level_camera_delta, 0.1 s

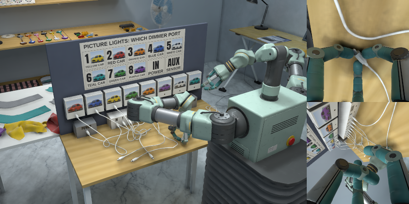R 276 695 1507, -77 64 -2, 35 39 -85, 31, tips 0 28 102, 18 11 147, -18 10 147. L 154 925 1309, -1 100 0, -94 -1 35, 18, tips 0 16 133, 15 -8 133, -15 -9 133. Base. Camera 924, 0 47 88, 100 0 0

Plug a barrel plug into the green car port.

R500500500500500500501t500500499i500500500m500500500 L500500500500500500494t500498500i497502500m503502500 B500500500
